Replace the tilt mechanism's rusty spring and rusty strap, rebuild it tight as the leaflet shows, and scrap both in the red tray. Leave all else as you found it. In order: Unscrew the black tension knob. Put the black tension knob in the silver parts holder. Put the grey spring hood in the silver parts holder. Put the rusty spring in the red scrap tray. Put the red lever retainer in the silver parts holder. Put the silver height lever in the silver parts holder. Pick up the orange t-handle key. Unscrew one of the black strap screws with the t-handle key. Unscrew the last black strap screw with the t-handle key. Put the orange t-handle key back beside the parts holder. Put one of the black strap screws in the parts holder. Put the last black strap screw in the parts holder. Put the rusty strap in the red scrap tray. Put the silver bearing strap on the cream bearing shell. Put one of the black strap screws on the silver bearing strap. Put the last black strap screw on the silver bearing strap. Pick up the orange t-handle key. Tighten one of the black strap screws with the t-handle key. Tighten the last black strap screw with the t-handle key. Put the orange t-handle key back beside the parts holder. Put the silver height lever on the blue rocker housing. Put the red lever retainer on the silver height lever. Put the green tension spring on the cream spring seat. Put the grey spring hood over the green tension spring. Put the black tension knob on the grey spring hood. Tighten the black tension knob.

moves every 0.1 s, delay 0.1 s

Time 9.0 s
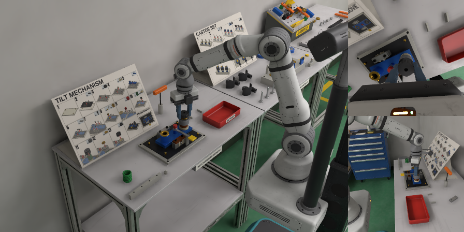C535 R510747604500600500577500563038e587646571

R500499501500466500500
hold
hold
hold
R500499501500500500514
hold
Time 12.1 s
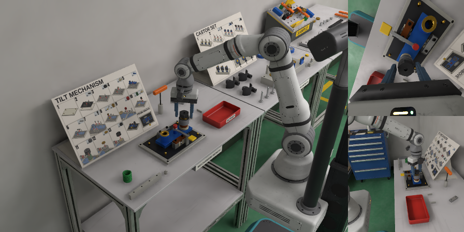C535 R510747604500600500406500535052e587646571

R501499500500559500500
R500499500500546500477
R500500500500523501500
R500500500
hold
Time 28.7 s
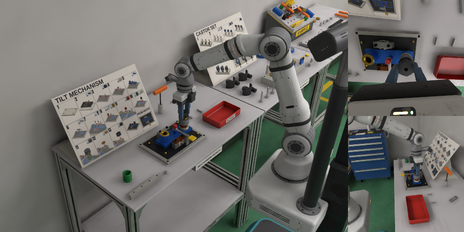C535 R510746604500600500555500584038e587646571

hold
R500500501500501501514
hold
hold
R500500499500500500500
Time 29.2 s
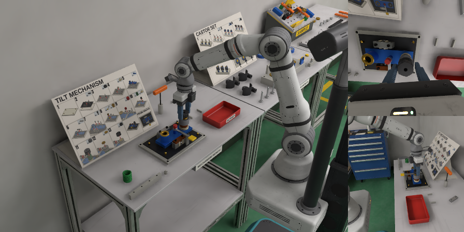C535 R510746604499600500555501583052e588646571

R500500499500504500500
R500500500500524500500
R500499500500546500500
R500499500500557500500
R500500500500559500500
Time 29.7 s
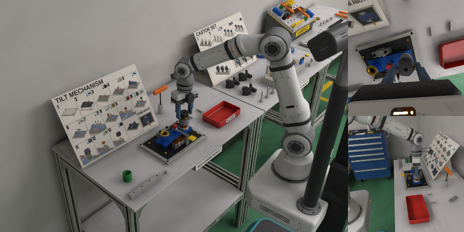C535 R510746604500600500591500541052e588646571

R500500500500559500500
R500500500499559500500
R500500500499559500500
R500500500500559500500
R500500500500558500500
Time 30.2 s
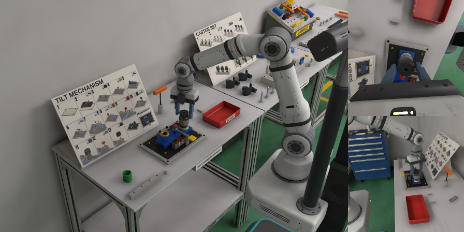C535 R510746604500600500578500438052e588646571

R500500500500558500500
R500500500499559500500
R500500500499559500500
R500499500500559500500
R500499500500559500500
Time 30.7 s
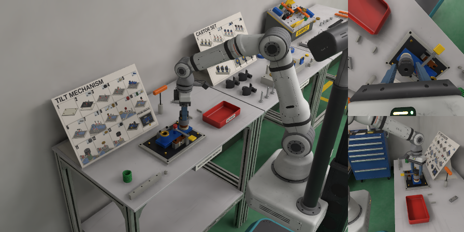C535 R510746604500600500482500402052e587646571

R500500500500559500500
R500500500499559500500
R500500500499559500500
R500500500500559500500
R500500500500559500500
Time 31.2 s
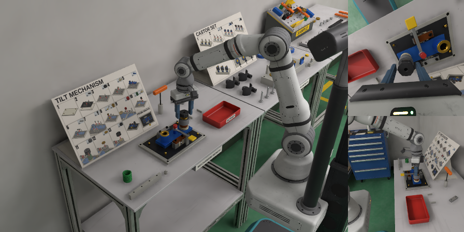C535 R510746604500600500404500471052e587646571

R500500499500558500500
R500499500500558500500
R500499500500559501500
R500500500500559501500
R501500500499555500477
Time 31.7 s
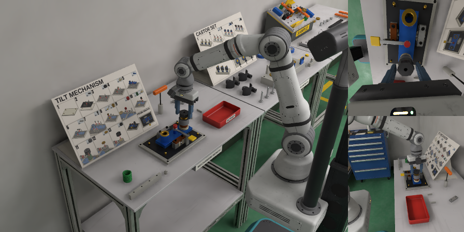C535 R510746604499600500430499571052e588646571

R500500500499535500500
R500500500500513500500
hold
hold
hold
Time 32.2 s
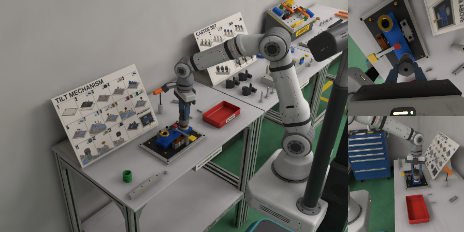C535 R510746604500600500455500590039e587646571

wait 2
R500500500500476500500
R500500500501451500500
R500500500501442500500
R500500500501441500500
R500500500501441500500
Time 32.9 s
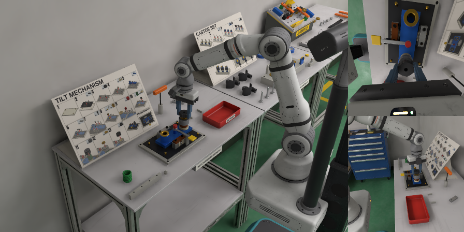C535 R510746604500600500405500532039e587646571

R500500500501441501500
R500500500501441501500
R500500500501441501500
R500500500501441501500
R500500500500441501500
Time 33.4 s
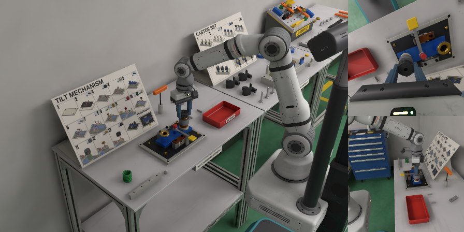C535 R510746604500600500428500431039e587646571

R500500500500441501500
R500500500501441501500
R500500500500441501500
R500500500500441500500
R500500500501441500500
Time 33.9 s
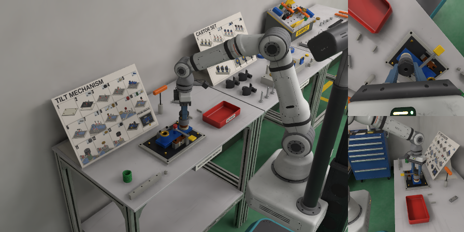C535 R510746604500600500528500404039e587646571

R500500500500441500500
R500499500500441500500
R500499500501441501500
R500499500501441501500
R500499500500442500500
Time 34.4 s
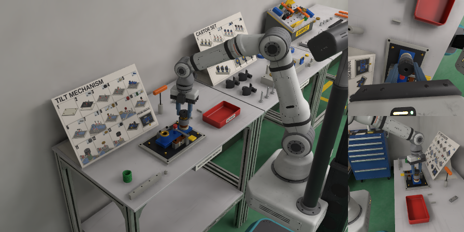C535 R510745604499600500598501481039e588646571

R500499500500442500500
R500499501500441500500
R501498500501441500500
R500499500501445500500
R500499500500465500500
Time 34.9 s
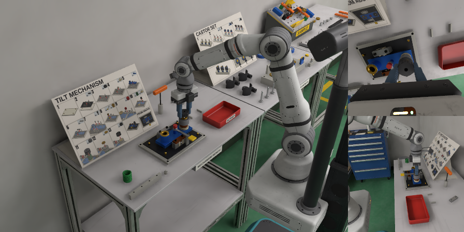C535 R510745604500600500564500577039e588646571

hold
R500500500500498500500
hold
R500499500
R500493500
R501486500500503500500
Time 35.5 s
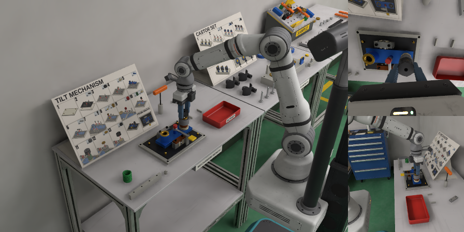C535 R510745604500600500555500584039e588646571

R503478498500515500500
R506476496500528500500
R510484493500536500500
R514496490500538500500
R514506490499539500500
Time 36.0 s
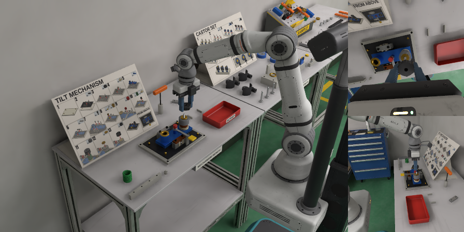C535 R513736602499600500585500553039e595643568

R513510490499540500500
R512512492500541500500
R512512492500541500500
R511511492500541500500
R511511492499541500500
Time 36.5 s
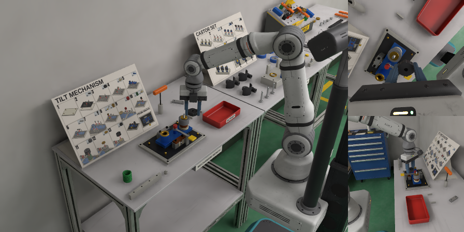C535 R520741597499600500598501481039e599642566

R510511493499541500500
R511511493499541500500
R511511493500541499500
R511511492500541499500
R510511492500541500500
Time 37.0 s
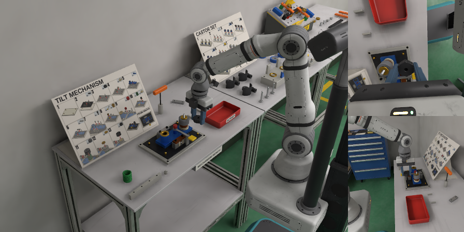C535 R526747593500600500558500418039e601641564

R511511492500541500500
R511512492499541500500
R510514493499542500500
R510516493500542500500
R510519493500541500500
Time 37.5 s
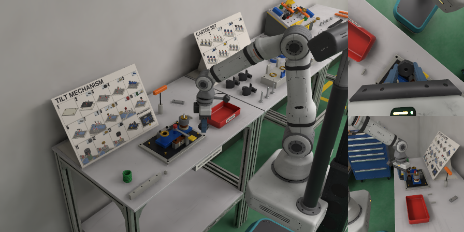C535 R532754589500600500485500401039e603641563

R508523494500540500500
R506527496500537500500
R504528498500523500500
R502525499
R500517500
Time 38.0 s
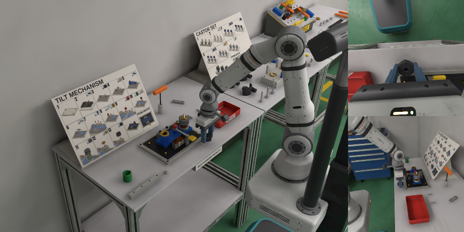C535 R535768587500600500433500426039e596643566

R500509500
R500503500500501500500
hold
hold
R500502500500500500516
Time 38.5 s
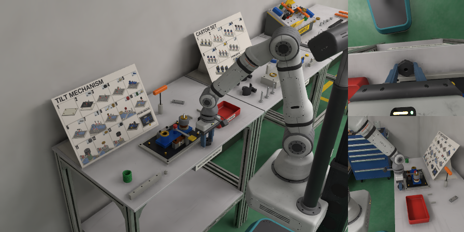C535 R535771587500600500432500426039e594643566

R500501500
hold
R500499500
hold
hold
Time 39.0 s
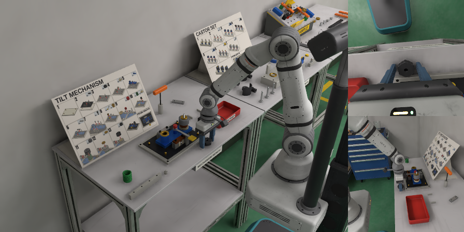C535 R535771587500600500432500426055e595643566

R500500500
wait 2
R500488500
R499475500500500500503
R496462503
R490455507500500500505
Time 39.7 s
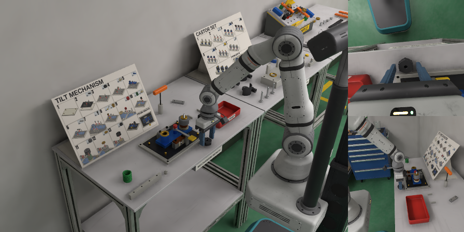C535 R535764587500600500432500426055e601641564

R480455515
R472460520
R466464524
R464467525
R468475523
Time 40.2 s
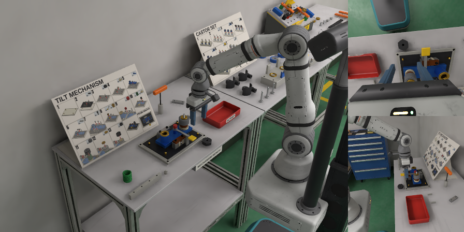C535 R521742596500600500432500426060e598642566

R473487519500500500503
R481506513
R488524508
R494532504
R498531501
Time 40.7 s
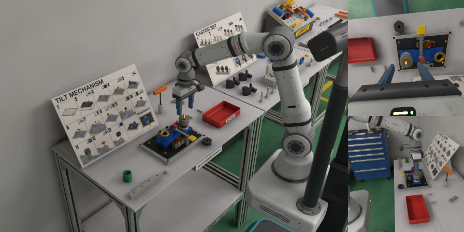C535 R510743604500600500432500426063e588646571

R501523500
R501513500
R500506500
hold
hold
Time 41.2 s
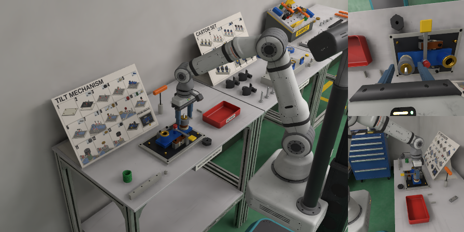C535 R510752604500600500432500426063e585647572

hold
hold
R500501500
R500502500500500500472
R500502500
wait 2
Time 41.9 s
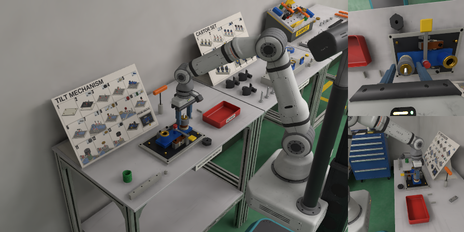C535 R510753604500600500432500426047e585647572

hold
hold
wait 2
R500493500
R500485499
R500478499
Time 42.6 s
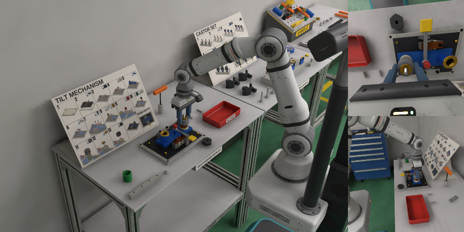C535 R510751604500600500432500426045e586647572

R501473500
R502466500
R506463500
R515474499
R524490500
